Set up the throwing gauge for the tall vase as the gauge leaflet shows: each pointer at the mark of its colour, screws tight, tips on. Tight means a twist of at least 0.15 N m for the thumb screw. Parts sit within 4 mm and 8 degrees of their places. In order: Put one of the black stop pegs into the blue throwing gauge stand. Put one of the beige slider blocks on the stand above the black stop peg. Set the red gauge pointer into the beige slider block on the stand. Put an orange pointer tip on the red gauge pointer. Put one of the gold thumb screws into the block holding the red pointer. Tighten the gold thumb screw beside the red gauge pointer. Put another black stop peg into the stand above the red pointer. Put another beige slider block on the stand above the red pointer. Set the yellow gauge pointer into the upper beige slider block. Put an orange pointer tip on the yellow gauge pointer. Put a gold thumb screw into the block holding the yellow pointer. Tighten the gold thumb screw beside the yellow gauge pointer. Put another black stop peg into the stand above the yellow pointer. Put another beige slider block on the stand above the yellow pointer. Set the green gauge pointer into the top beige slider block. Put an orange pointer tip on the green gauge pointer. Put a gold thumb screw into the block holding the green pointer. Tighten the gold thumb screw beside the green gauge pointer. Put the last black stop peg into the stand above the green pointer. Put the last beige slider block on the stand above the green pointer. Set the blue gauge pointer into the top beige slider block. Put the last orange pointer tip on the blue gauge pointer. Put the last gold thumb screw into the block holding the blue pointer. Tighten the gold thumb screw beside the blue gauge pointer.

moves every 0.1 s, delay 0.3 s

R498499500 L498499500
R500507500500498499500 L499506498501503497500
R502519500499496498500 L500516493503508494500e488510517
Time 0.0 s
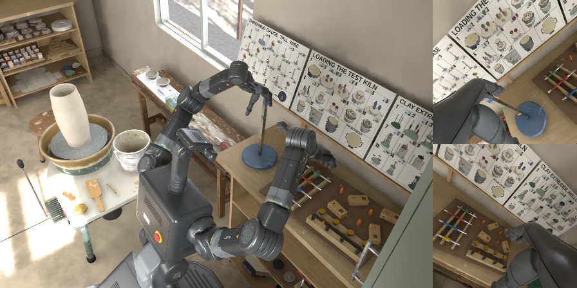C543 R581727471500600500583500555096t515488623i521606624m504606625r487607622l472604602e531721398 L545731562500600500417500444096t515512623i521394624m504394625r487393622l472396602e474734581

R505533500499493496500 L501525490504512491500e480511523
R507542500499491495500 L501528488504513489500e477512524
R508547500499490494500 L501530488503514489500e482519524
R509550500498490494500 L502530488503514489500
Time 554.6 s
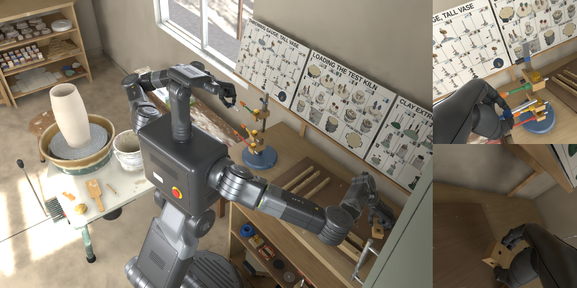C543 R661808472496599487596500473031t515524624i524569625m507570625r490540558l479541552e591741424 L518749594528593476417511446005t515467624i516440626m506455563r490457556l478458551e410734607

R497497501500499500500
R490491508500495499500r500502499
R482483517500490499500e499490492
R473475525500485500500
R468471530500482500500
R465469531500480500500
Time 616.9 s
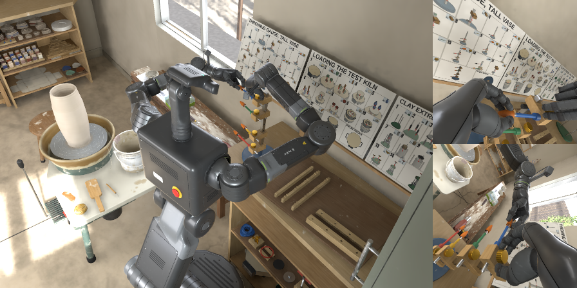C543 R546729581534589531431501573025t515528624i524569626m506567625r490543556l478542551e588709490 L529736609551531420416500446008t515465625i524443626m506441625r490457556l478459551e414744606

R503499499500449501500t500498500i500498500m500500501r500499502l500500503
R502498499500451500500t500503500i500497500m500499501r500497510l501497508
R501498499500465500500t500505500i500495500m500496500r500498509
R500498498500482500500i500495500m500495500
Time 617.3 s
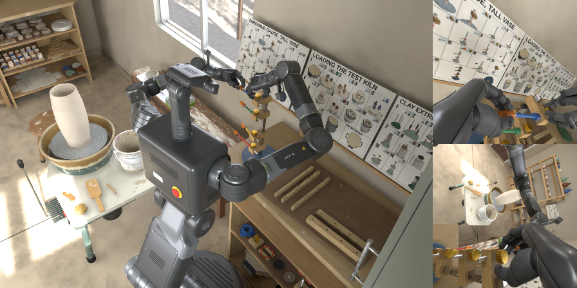C543 R546729581504589545400500509028t515526624i524570625m506567625r490543557l478542551e587719493 L529736609552530420416500446008t515465625i524443626m506441625r490457556l478459551e413744606

R500499497500493500500t500504500i500495500m500495500
Rt500499500i499500500m500495500
R500499498500503500500t500503499i499498499m500499499
R500499498500508499500t501508498i499496499m500498499r500500498l500501499 Lm500504498
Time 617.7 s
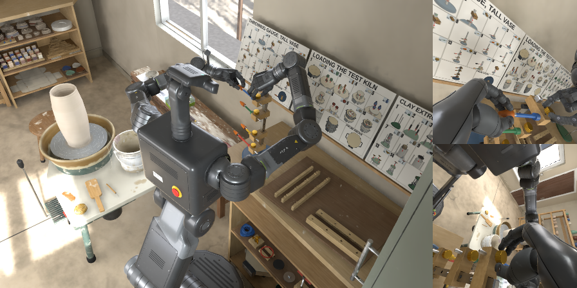C543 R546728581485589543405500468021t515529625i524566626m506564625r490540566l479539559e580719504 L528736610551530420416500446008t515465625i524443626m506441625r490457556l478459551e413744606

R499499498500521499500t501510497m500498498r500500497l501500497e514500482
R498499498500534500500t501508498m500497498r500500497l501500497
R498499497500542500500t501509498i500495498m500496498r500500497l501500497 Lm500505498
R497499497500543501500i499494498m500495498r500500497
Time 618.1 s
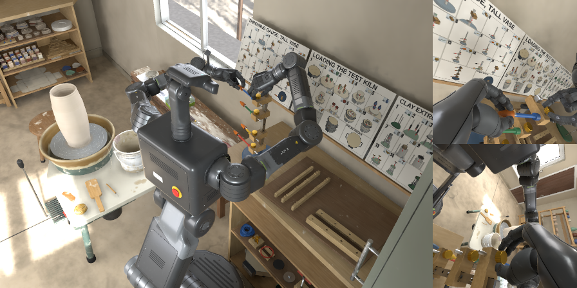C543 R546729581489589544403500474019t515530624i523565626m506563626r490540565l479539559e580719503 L528736609551530420416500446008t515465625i524443626m506441625r490457556l478459551e413744606

R497498498501543500500t502510497i499493498r500500497l500500498
R497498499501543500500r500500497l500500498
R497498499501543500500l500501498e501475492
R498499500501543500500r500501497l500501498
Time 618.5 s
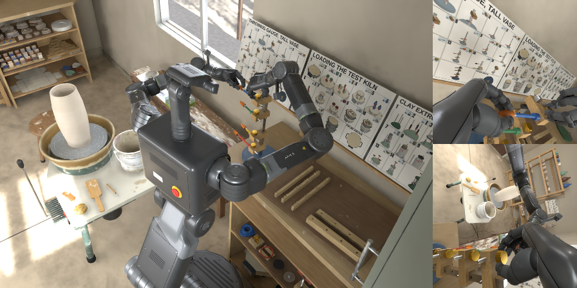C543 R546729581514589542405501531018t514531624i524565625m506563625r490540561l479539555e587718492 L528736609552530420416500446008t515465625i524443626m506441625r490457556l478459551e413744606

R498498500501543500500
R498498500501544500500
R499499501501543500500r500501499l500501499
R499498501500541500500
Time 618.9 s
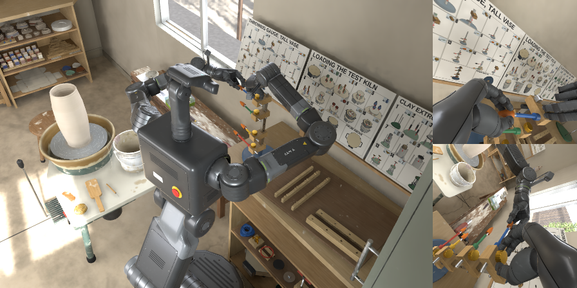C543 R546729581536589527439501579018t515531624i524565625m506563625r490541558l479540552e588709489 L528736609551530420416500446008t515465625i524443626m506441625r490457556l478459551e414744606

R499498500500530499500e479481520
R500498499501515499500t501508498i499495499m500497499r500501499
R500499498500503499500t500503500i500498500m500499500r499500500
R501499497500493500500t500499500i500501500m500501500r500499500
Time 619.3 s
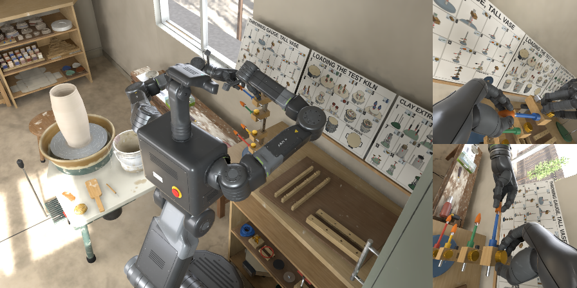C543 R546729581545589503493500600018t515530624i524565625m506562625r490542556l478541551e581700497 L528736609551530420416500446008t515465625i524443626m506441625r490457556l478459551e414744606

R501499496500476500500t500499500i500501500m500501500
R501499495500460500500t500498500i500502500m500502500
R502499495500451500500t500498500i500502500m500503500
R502499495500448500500t500498500i500503500
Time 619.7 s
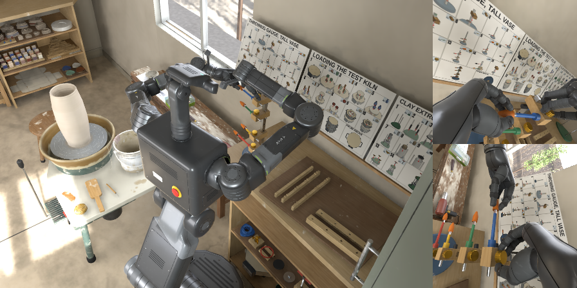C543 R546729581545589503492500600021t515529624i524566626m506563625r490541556l478541551e579698499 L528736609551530420416500446008t515465625i524443626m506441625r490457556l478459551e414744606

R503499496500448501500
R503499497500449501500t500499500i500501500m500501500r500500501l500500501
R503499498500449501500i500499500
R503499498500448501500
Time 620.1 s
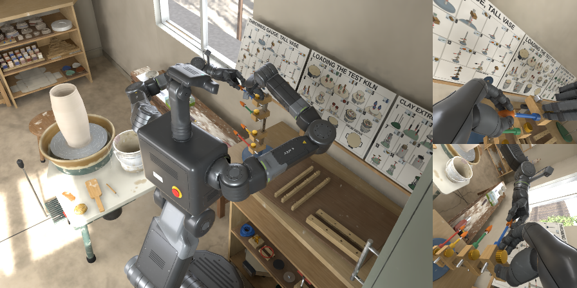C543 R546729581536589527438501579025t515527624i524568626m506566625r490541556l478541551e588708489 L529736609552530420416500446008t515465625i524443626m506441625r490457556l478459551e414744606

R503499499500448501500t500499500m500501500r500500501l500499501
R502499499500451501500t500503500i500497500m500497500r500499509l501498508
R501499499500466501500t500505500i500494500m500495500
R500498498500482500500i500494500
